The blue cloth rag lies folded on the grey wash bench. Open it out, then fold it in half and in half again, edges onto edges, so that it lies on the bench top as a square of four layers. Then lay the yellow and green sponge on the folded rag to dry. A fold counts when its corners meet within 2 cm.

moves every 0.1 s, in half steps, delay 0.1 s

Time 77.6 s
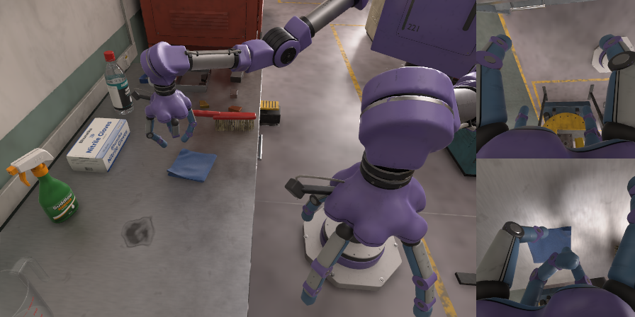C541 R450653447500600500590500543045t500467679i640500660m500532679r526500613 L550610319507600495442508581196t500610679i610500679m500390679r390500679

Ri483500511r494500515
Rt500499500i482500511r492500515
Ri482500509r491500514
Ri481500508r491500514
Ri481500507r490500514
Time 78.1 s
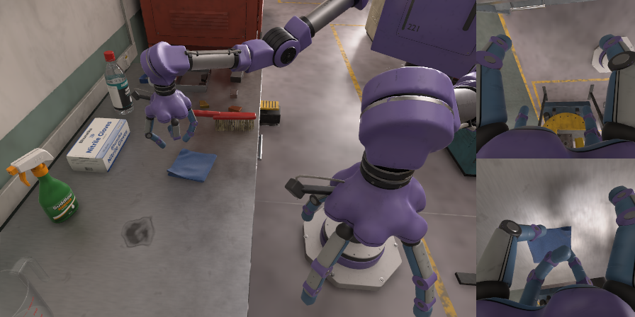C541 R450653447500600500590500543055t500462679i619500674m500537679r516500636 L550610319507600495442508581196t500610679i610500679m500390679r390500679

Ri481500506r489500513
Ri480500505r488500513
Ri480500504r487500512
Ri480500503r486500512
Ri480500502r486500511
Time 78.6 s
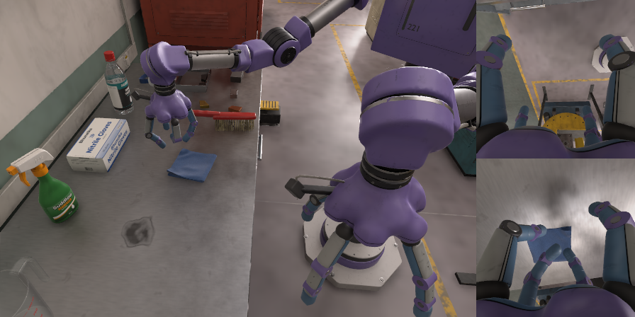C541 R450653447500600500590500543055t500463679i588500683m500537679r499500657 L550610319507600495442508581196t500610679i610500679m500390679r390500679

Ri480500500r485500510
R498496496498504504500i480500499r484500509
R492488492497510510500i480500498r484500508
R485480487493518516500i481500497r485500506
R483474483491524523500i481500496r486500504
